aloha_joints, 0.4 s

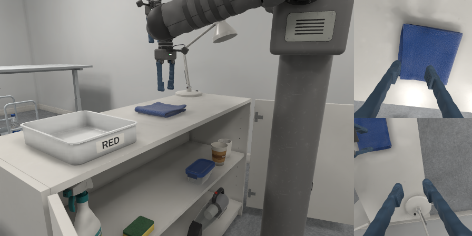R joints 117 29 -122 63 -93 104 -82, 654 -269 1097, 0 0 -100, 97 -24 0, 40. L joints 73 -1 -79 73 110 -117 -84, 526 -104 888, 0 0 -100, 26 97 0, 50. Camera 84 878 1035, 36 -90 -26, -93 -37 0
[1.281, -0.022, -1.383, 1.269, 1.916, -2.041, -1.473, 0.40, 2.044, 0.502, -2.123, 1.099, -1.632, 1.816, -1.433, 0.33]

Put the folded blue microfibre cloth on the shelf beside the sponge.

[1.317, 0.111, -1.342, 1.305, 1.979, -2.086, -1.550, 0.35, 2.044, 0.501, -2.123, 1.099, -1.632, 1.816, -1.433, 0.33]
